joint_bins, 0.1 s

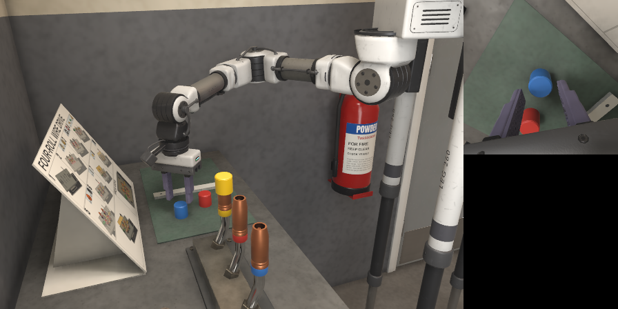R joints 45 90 -96 108 -92 84 -9, 713 72 57, 0 0 -100, 95 -31 0, 44. Torso joints 663. Base. Camera 534 868 494, 5 -92 -38, -100 -5 -3

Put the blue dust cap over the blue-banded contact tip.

128 126 126 127 126 126 128 102 128 128 128 128
